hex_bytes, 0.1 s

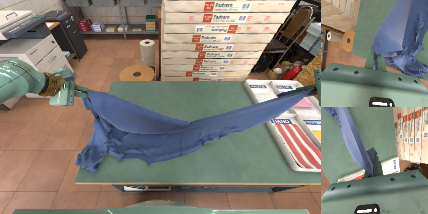R 470 327 334, -21 83 52, 0 -53 85, 3. L -273 356 366, 41 76 51, 0 56 -83, 7. Base. Head 0 50. Camera 1470, 0 77 64, 100 0 0

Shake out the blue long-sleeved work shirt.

7D18068A58047E8806F5B7C67DE8C781D7F180BF32800800800800800
